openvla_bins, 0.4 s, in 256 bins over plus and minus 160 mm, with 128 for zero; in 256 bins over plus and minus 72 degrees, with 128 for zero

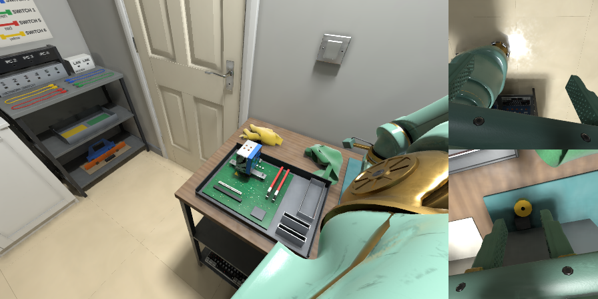R 420 119 596, 0 73 68, 55 -57 61, 41. L -488 475 2, -1 73 68, -69 -50 53, 110. Base. Head -43 43. Camera 567, 0 -73 -68

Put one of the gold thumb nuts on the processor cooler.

127 136 137 128 131 131 92 128 128 128 128 128 128 255 128 128 128 128 128
